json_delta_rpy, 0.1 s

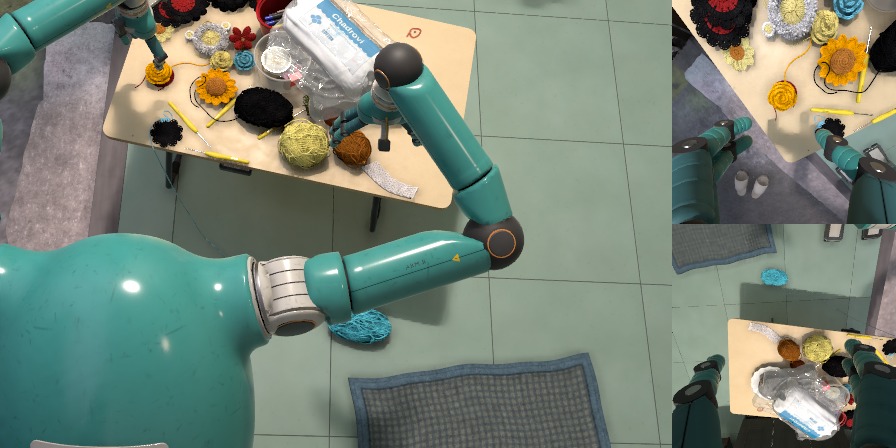R 462 -386 646, 0 0 -100, 0 100 0, 126, tips 0 -75 146, 12 74 147, -12 74 147. L 710 60 485, 0 0 -100, -70 -72 0, 69, tips 0 44 146, 12 -42 147, -12 -43 147. Camera -155 -209 1877, 34 -8 -94, 1 -100 9

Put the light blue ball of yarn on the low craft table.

{"right": {"position": {"x": -2.6, "y": -1.1, "z": -7.1}, "rotation": {"roll": 0.0, "pitch": 0.0, "yaw": 1.0}, "grip": 0.99, "thumb": {"thumb_x": 0.0, "thumb_y": 4.0, "thumb_z": 0.0}, "index": {"index_x": 0.0, "index_y": -4.0, "index_z": 0.0}, "middle": {"middle_x": 0.0, "middle_y": -4.0, "middle_z": 0.0}}}
